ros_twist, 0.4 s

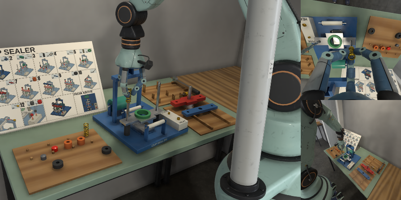R 396 167 188, -4 1 -100, 43 90 -1, 13, tips 0 -13 146, 14 8 146, -13 7 146. Base. Camera -325 650 571, 71 -56 -43, -60 -80 7

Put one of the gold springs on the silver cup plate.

twist: {linear: {x: 0.004, y: -0.004, z: -0.076}, angular: {x: 0.00, y: 0.00, z: 0.00}}
gripper: {position: 0.000}
thumb: {thumb_x: 0.000, thumb_y: 0.000, thumb_z: 0.000}
index: {index_x: 0.000, index_y: 0.000, index_z: 0.000}
middle: {middle_x: 0.000, middle_y: 0.000, middle_z: 0.000}
cmd_vel: {linear: {x: 0.000, y: 0.000}, angular: {z: 0.000}}
